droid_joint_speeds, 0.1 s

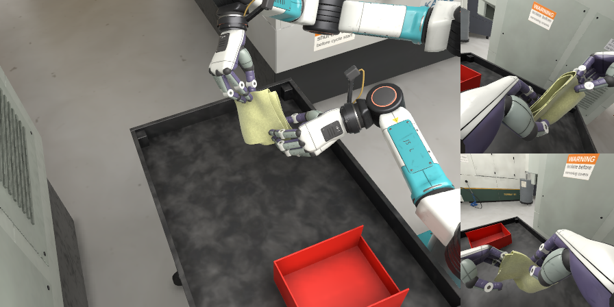R joints 88 49 -46 76 103 -87 8, 600 -231 1085, -25 44 -86, 87 50 0, 3, tips 15 38 122, 22 54 121, 4 58 122, -13 53 120, -27 52 107. L joints 88 13 -83 114 16 -84 152, 548 -174 1014, 45 -77 -45, -86 -50 0, 36, tips 15 -22 122, 21 -72 123, 4 -72 123, -13 -74 120, -27 -76 107. Torso joints 302. Camera 853 438 1698, -19 -64 -74, -93 36 -8

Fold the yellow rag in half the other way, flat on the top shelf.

[0.00, 0.00, 0.00, 0.00, 0.00, 0.00, 0.00, 1.00, 0.000, 0.000, 0.000, 0.000, 0.000, 0.000, 0.000, 0.000, 0.000, 0.000, 0.000, 0.000, 0.000, 0.000, 0.000, 0.00, 0.00, 0.00, 0.00, 0.00, 0.00, 0.00, 0.70, 0.001, -0.019, 0.004, 0.000, 0.022, 0.000, 0.000, 0.023, 0.000, 0.000, 0.021, 0.000, 0.005, 0.018, -0.007, 0.000]
